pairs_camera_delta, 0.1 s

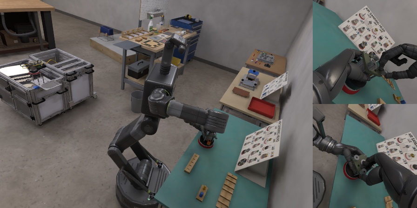R 351 196 1391, -15 81 56, 83 -21 52, 12, tips 15 33 124, 25 61 125, 5 61 124, -10 40 60, -21 40 54. L 373 227 1444, 11 65 -75, -98 -5 -19, 52, tips 8 -15 127, 28 -86 127, 2 -79 132, -13 -118 118, -30 -109 99. Base. Camera 1840, 14 -81 -56

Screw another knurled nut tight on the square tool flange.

R: position x=+2 y=+0 z=+0 rotation rx=-4.1 ry=+22.9 rz=+15.5 grip=-12 thumb thumb_x=+3 thumb_y=+25 thumb_z=-10 index index_x=-3 index_y=-12 index_z=-5 middle middle_x=+0 middle_y=-11 middle_z=-5 ring ring_x=+0 ring_y=+0 ring_z=-1 little little_x=+0 little_y=+0 little_z=-1 | L: position x=+0 y=+0 z=-1 rotation rx=+0.1 ry=+0.3 rz=-0.5 grip=-15 thumb thumb_x=+1 thumb_y=-31 thumb_z=-4 index index_x=-2 index_y=+17 index_z=+0 middle middle_x=+1 middle_y=+13 middle_z=-2 ring ring_x=+0 ring_y=+0 ring_z=+0 little little_x=-1 little_y=-1 little_z=-1 | base forward=+0 left=+0 turn_left=+0.0
